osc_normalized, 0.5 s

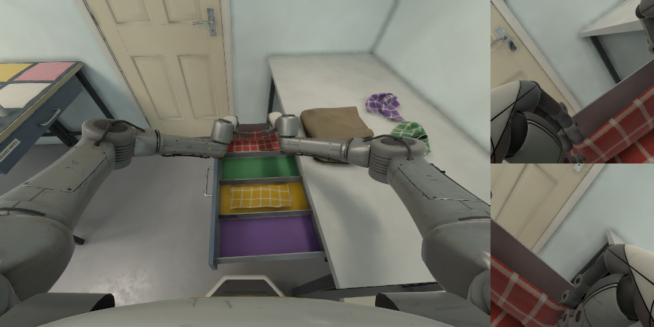R 826 -126 760, 29 2 -96, 95 14 29, 0, tips 17 43 136, 26 57 136, 7 57 136, -11 51 132. L 798 47 763, 28 -7 -96, -96 2 -29, 11, tips 17 -39 133, 25 -66 135, 6 -66 135, -11 -64 131. Base. Head 0 52. Camera 133 0 1375, 62 0 -79, 0 -100 0

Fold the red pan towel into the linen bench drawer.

[-0.113, -0.009, -0.030, -0.002, 0.045, 0.013, 0.99, 0.000, 0.000, 0.000, 0.000, 0.000, 0.000, 0.000, 0.000, 0.000, 0.000, 0.000, 0.000, -0.090, 0.001, -0.035, -0.001, 0.049, -0.003, 0.92, 0.002, -0.002, -0.005, 0.002, 0.001, -0.001, 0.000, 0.000, -0.003, 0.000, -0.005, 0.002, 0.000, 0.000, 0.000, 0.000, 0.000]
